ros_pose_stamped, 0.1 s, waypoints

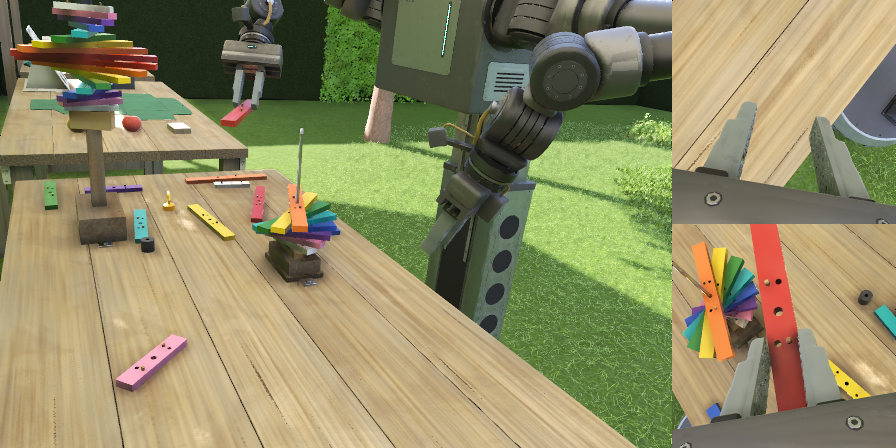R 504 -16 267, 31 59 -75, 88 -47 0, 23. L 333 394 134, 19 -37 -91, -89 -45 -1, 42. Base. Camera 817 972 427, -44 -82 -36, -89 44 9
right_pose: {position: {x: 0.5042, y: -0.0163, z: 0.2670}, orientation: {x: -0.800, y: -0.482, z: -0.307, w: 0.182}}
right_gripper: {position: 0.0231}
left_pose: {position: {x: 0.3331, y: 0.3941, z: 0.1335}, orientation: {x: 0.833, y: -0.511, z: 0.184, w: 0.110}}
left_gripper: {position: 0.0424}
base: {forward: 0.0000, left: 0.0000, turn_left: 0.000}

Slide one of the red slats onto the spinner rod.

right_pose: {position: {x: 0.4976, y: 0.0756, z: 0.2881}, orientation: {x: -0.718, y: -0.596, z: -0.275, w: 0.231}}
right_gripper: {position: 0.0000}
left_pose: {position: {x: 0.3335, y: 0.3946, z: 0.1338}, orientation: {x: 0.832, y: -0.512, z: 0.182, w: 0.113}}
